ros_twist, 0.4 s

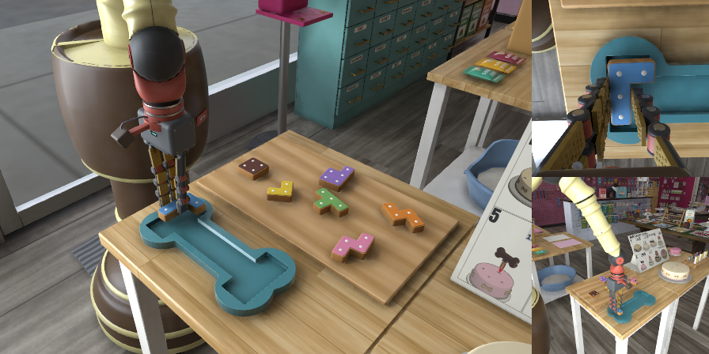R 347 -404 52, 0 0 -100, 92 -39 0, 24. Camera 713 -966 569, -26 77 -58, 94 33 1

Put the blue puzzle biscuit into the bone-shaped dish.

twist: {linear: {x: -0.005, y: 0.003, z: -0.005}, angular: {x: 0.01, y: -0.02, z: -0.02}}
gripper: {position: 0.018}
